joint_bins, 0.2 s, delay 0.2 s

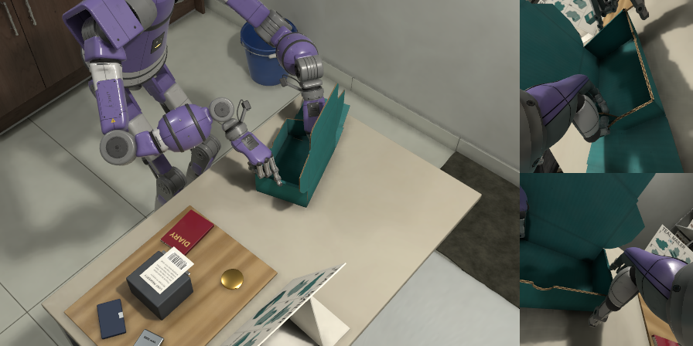R joints 64 38 -56 115 5 -82 67, 545 -136 868, 24 -4 -97, 96 -15 24, 71, tips 15 -12 123, 14 105 124, 6 43 74, -10 40 66. L joints 63 23 -37 91 41 -72 -21, 570 82 831, 12 15 -98, -59 81 5, 0, tips 11 -33 109, 20 -46 105, 7 -46 63, -10 -44 55. Torso joints 425. Base. Camera 1220 -1007 2246, -39 49 -78, 80 60 -3

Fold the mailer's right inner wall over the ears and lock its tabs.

128 128 128 128 128 128 128 189 128 128 128 129 130 128 128 128 128 128 128 128 128 128 128 128 128 128 128 0 128 128 128 128 128 128 128 128 128 128 128 128 128 128 128 128
